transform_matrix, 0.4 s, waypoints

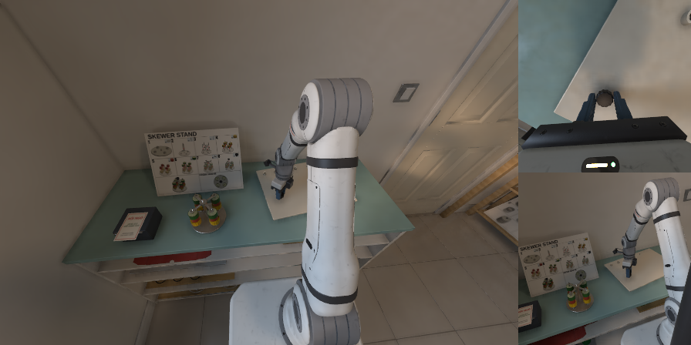R 513 -4 39, 0 0 -100, 75 -66 0, 33. Base. Camera 6 143 671, 72 -6 -69, -9 -100 0
matrix: 0.659 0.752 -0.001 0.513 0.752 -0.659 -0.001 -0.004 -0.001 -0.001 -1.000 0.039; gripper: 0.033
base: 0.000 0.000 0.000

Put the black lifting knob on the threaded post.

matrix: 0.659 0.752 -0.001 0.513 0.752 -0.659 -0.001 -0.004 -0.001 0.000 -1.000 0.044; gripper: 0.000
